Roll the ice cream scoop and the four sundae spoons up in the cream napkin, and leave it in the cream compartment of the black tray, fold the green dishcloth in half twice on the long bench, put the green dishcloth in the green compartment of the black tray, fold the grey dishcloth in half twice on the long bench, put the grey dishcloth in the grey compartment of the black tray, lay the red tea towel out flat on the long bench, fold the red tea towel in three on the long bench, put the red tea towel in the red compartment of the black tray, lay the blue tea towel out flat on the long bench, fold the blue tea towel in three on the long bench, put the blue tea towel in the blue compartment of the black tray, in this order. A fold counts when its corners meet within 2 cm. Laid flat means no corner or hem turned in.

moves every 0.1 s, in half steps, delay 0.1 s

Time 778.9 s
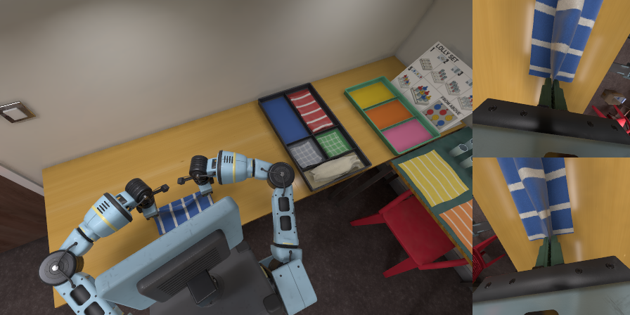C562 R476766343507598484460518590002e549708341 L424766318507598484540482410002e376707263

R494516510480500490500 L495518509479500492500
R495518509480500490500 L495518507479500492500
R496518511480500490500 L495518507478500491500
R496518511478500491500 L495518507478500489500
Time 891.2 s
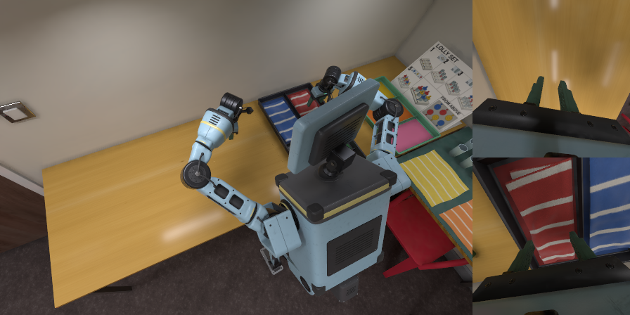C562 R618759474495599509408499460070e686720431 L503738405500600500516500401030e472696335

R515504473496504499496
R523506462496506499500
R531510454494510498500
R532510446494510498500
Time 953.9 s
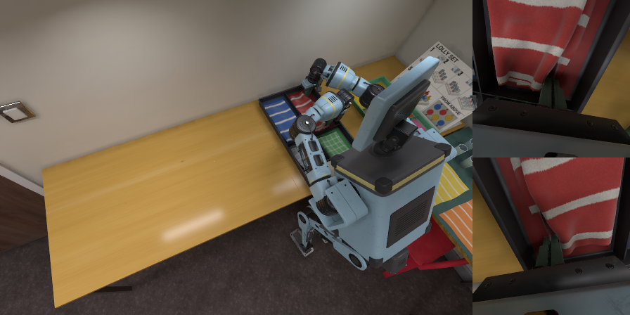C562 R617778505501600501409501459002e680727460 L639778453498600499591502541002e581720404

R494450498 L496452499503500499500
R491444496501498503500 L495446496503502499500
R491444495 L491448495503502499500
R491448496502502501500 L487450495504502501500
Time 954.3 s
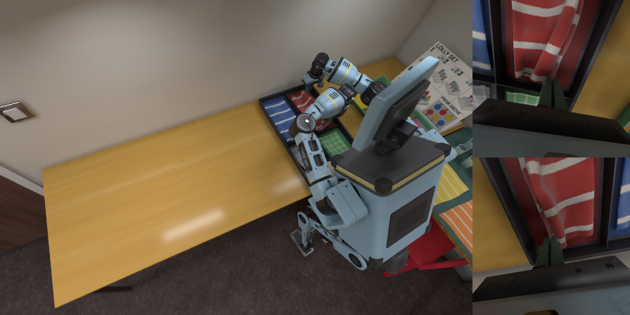C562 R615767504499600501409500459002e679722460 L638768452499600501592501540002e580715403

R487452495504504501500 L483450493504502501500
R485452494506504502500 L481450493504502501500
R486454497506502502500 L481450493506504502500
R487454495505502504500 L479450492506504502500
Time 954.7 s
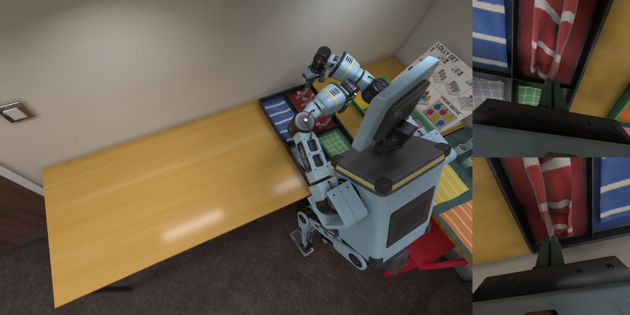C562 R613757503498600505408500461002e677716458 L635757451498600504592501539002e577709400

R490456494505504504500 L480452490504504501500
R491452496506504502500 L480452490503504503500
R493450497506504502500 L479452492505504504500
R496448499507508505500 L479450494507508505500
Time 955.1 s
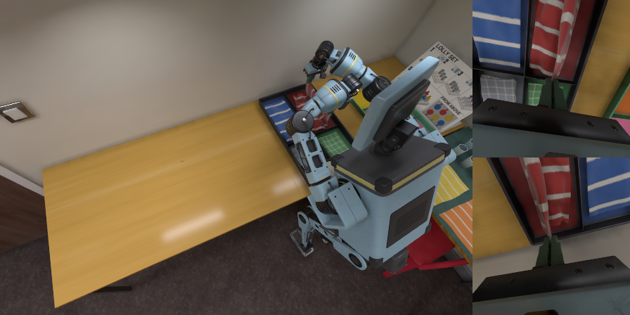C562 R610746502496600509407500463002e675711456 L630746449496600508593501536002e573703397

R501452498508512507500 L480450496509512505500
R504452500510514508500 L482450497510514508500
R506450500510516508500 L481448495512514509500
R506446500510516508500 L479450492510516508500
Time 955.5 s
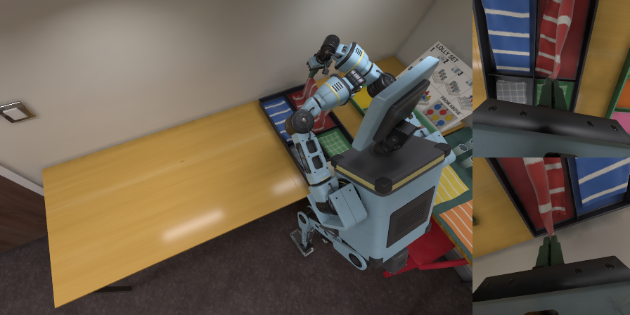C562 R611735502492598516404497471002e678705456 L626735448492599515596504528002e571697394

R507448498510516508500 L477450493510516508500
R509450499510516508500 L478452496509514510500
R509452499510514508500 L480452496509514510500
R513454499512514509500 L477452498512516509500
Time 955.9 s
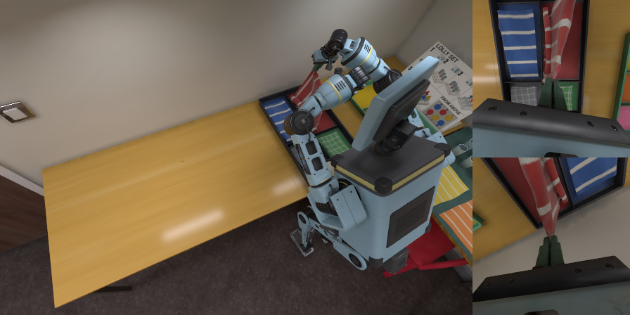C562 R612724502488596524402493483002e682700456 L621724447488596523598509517002e568691390

R513456499510514508500 L477454499510516508500
R509472499504510506500 L486472499
R503492499501504503500 L496490500502502501500
hold
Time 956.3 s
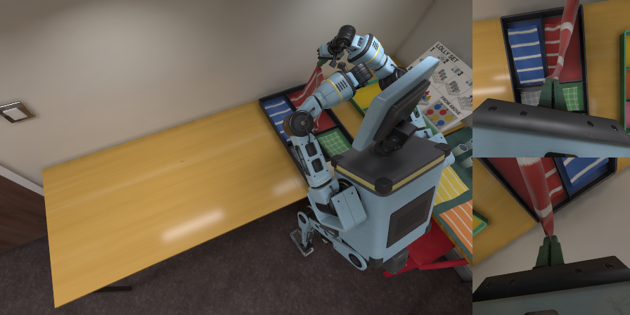C562 R615717501486594530401488490002e687696457 L617717446486594530599512509002e566687386

hold
hold
hold
R505482498504510506500 L490482498503510508500
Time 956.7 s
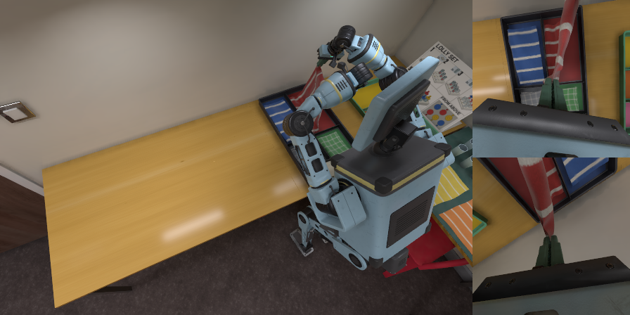C562 R615717501486594531401488490002e687696457 L618716446486594530599512509002e566687386

R511464494506520513500 L479466498506520513500
R516456491507522516500 L477458498507522516500
R518462492504522517500 L477462499506522517500
R520464493504522517500 L471466502506522517500
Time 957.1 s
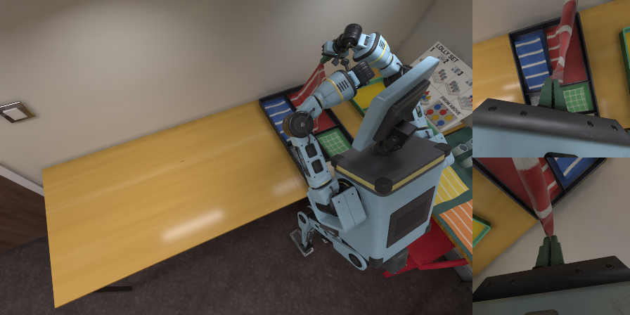C562 R617710500482591537402480503002e692694457 L614710446482591536598521497002e565684384

R522466493505522515500 L470466506505524515500
R520466493507522516500 L472466506505524515500
R517464494506524517500 L472466506506522517500
R520464493504524517500 L476464506506522517500
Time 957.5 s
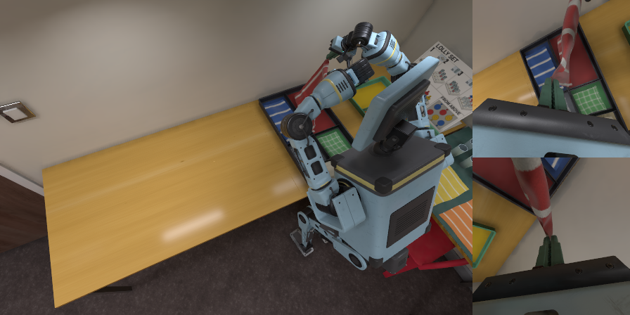C562 R621702499478587544407467518002e699692458 L607702447478587543592533481002e562682380

R521464491505522515500 L476464506507522516500
R518464488505522515500 L474464507507522516500
R517464485505522515500 L474464507506522517500
R515464484506522517500 L474466507504522517500
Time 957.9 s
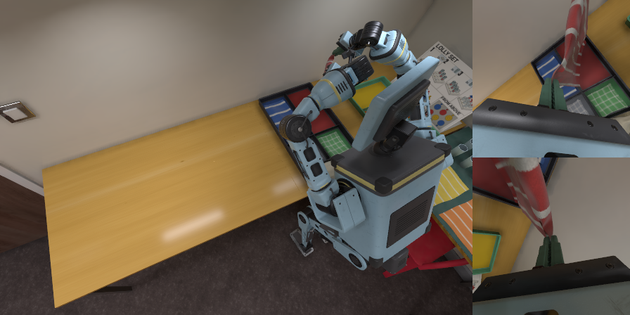C562 R626694496476583551416456532002e704689457 L602694449475582551583545468002e560680377

R515464484505522519500 L475468510504522519500
R513468484503520520500 L477468510504520519500
R513470484503518520500 L477466510503518520500
R514470482503518520500 L477466510504518523500
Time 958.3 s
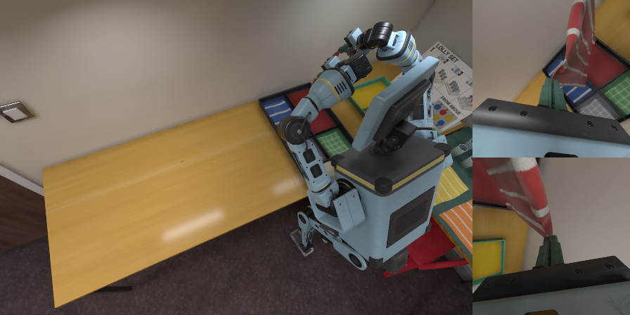C562 R629687493473577558430443542002e708686456 L596687451473577558570557457002e559678374

R512470479503518520500 L476468512505518521500
R511470476503518520500 L475470514503518520500
R512470475503518520500 L475472514503518520500
R511470476502520522500 L480470514502520522500
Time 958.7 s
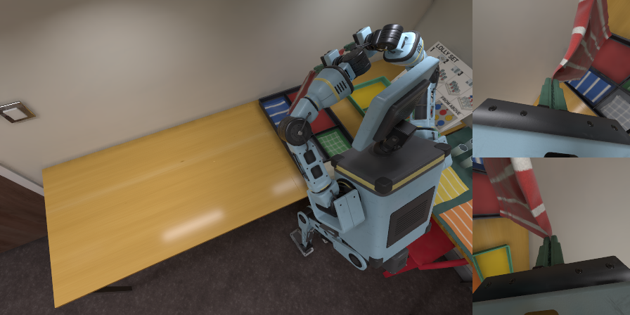C562 R631680488469571563446432549002e712685456 L591680453469571563554568450002e558676372

R511470478502520522500 L480468514504520523500
R509468478503518520500 L482468514505518521500
R509470478503516520500 L482470514503518520500e497506503
R508476479502514516500 L485476511502514516500e496508505
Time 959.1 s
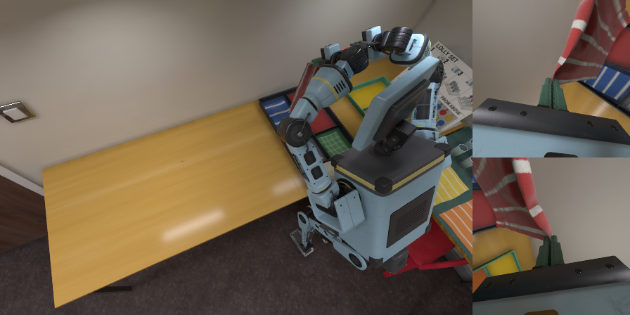C562 R634673483468565569465424555002e714682454 L587673456468564569534576445002e558675370

R508482486502512511500 L488484508502510511500
R503490493500506506500 L494490504502506507500
hold
R500500500500500500500
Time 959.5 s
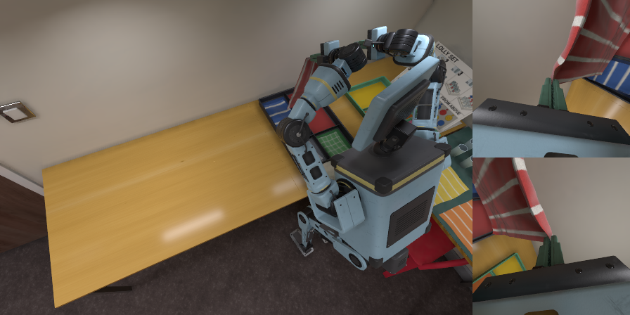C562 R635670480468562572474421556002e715680453 L585670458468561572524579444002e557676370

hold
hold
hold
hold
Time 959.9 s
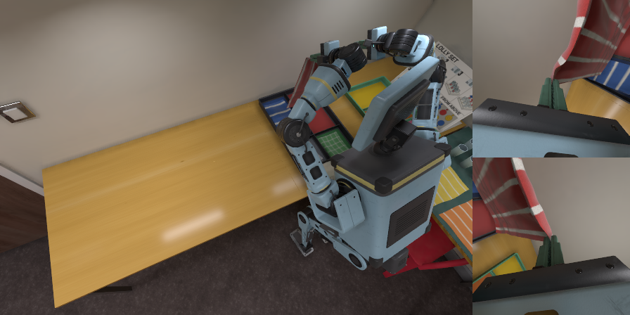C562 R635670480468562572474421556002e715680453 L585670458468561572525579444002e557676370

hold
hold
hold
hold
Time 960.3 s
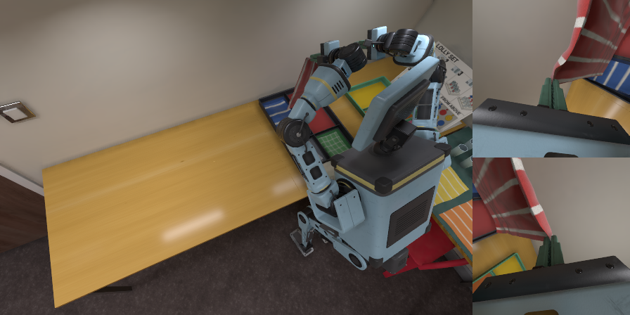C562 R635670480468562572474421556002e715680453 L585670458468561572525579444002e557676370

hold
hold
hold
hold
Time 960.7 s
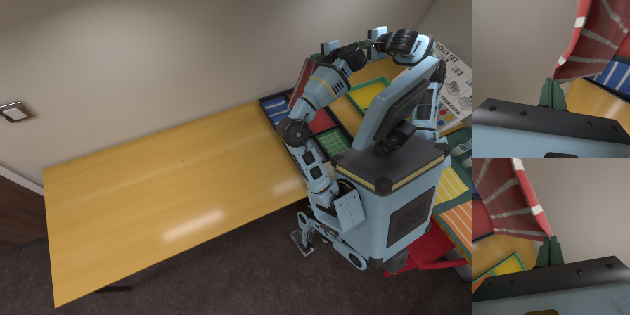C562 R635670480468562572474421556002e715680453 L585670458468561572525579444002e557676370

hold
hold
hold
hold
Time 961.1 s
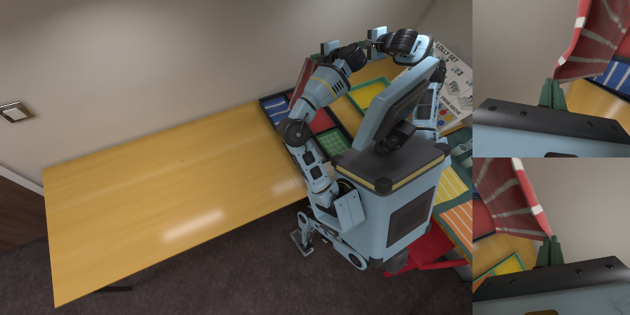C562 R635670480468562572474421556002e715680453 L585670458468561572525579444002e557676370

hold
hold
hold
hold
